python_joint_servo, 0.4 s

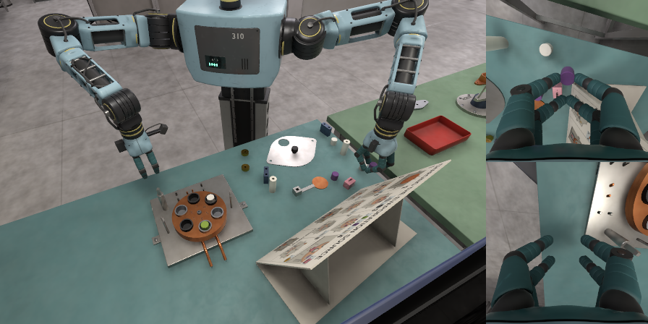R joints 108 51 -118 116 94 -73 19, 423 -194 960, 0 0 -100, 74 67 0, 38, tips 18 -27 131, 19 27 131, -19 28 131, -19 -27 131. L joints 57 114 -79 124 -91 66 60, 281 473 931, 0 1 -100, 66 75 1, 16, tips 19 17 130, 19 -16 131, -19 -7 127, -19 5 127. Torso joints 735. Base. Camera 911 220 1555, -67 -16 -72, -20 98 -3
right.servo_j([1.886, 0.898, -2.065, 2.017, 1.647, -1.268, 0.327])
right.gripper.move(0.038)
right.move_thumb(0.018, -0.027, 0.131)
right.move_index(0.019, 0.027, 0.131)
right.move_middle(-0.019, 0.028, 0.131)
right.move_ring(-0.019, -0.027, 0.131)
left.servo_j([0.992, 1.991, -1.385, 2.167, -1.584, 1.152, 1.051])
left.gripper.move(0.016)
left.move_thumb(0.019, 0.017, 0.130)
left.move_index(0.019, -0.016, 0.131)
left.move_middle(-0.019, -0.007, 0.127)
left.move_ring(-0.019, 0.005, 0.127)
torso.move(0.735)
base.move(0.000, 0.000, 0.000)

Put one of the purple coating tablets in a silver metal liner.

right.servo_j([1.885, 0.897, -2.066, 2.014, 1.647, -1.267, 0.325])
right.gripper.move(0.039)
right.move_index(0.019, 0.028, 0.131)
left.servo_j([1.087, 1.802, -1.125, 2.207, -1.509, 1.490, 0.636])
left.gripper.move(0.002)
left.move_thumb(0.019, 0.007, 0.127)
left.move_index(0.019, 0.000, 0.125)
left.move_middle(-0.019, -0.002, 0.125)
left.move_ring(-0.019, 0.001, 0.125)
